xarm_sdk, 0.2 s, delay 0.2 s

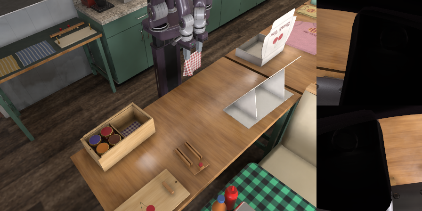R 345 -212 285, 0 0 -100, 100 10 0, 2. L 334 -107 283, 0 0 -100, -100 -10 0, 3. Base. Camera 1223 -981 1092, -60 36 -71, 60 79 -10
right.set_servo_cartesian([344.6, -211.9, 284.9, -180.0, 0.0, 95.6])
right.set_gripper_position(22)
left.set_servo_cartesian([334.3, -106.8, 283.3, -179.9, 0.2, -84.5])
left.set_gripper_position(23)
base.move(0.0, 0.0, 0.0)

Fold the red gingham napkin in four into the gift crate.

right.set_servo_cartesian([344.8, -212.0, 284.9, -180.0, 0.0, 95.5])
right.set_gripper_position(0)
left.set_servo_cartesian([334.3, -106.4, 283.2, -179.9, 0.3, -84.6])
left.set_gripper_position(0)
base.move(0.0, 0.2, 0.0)
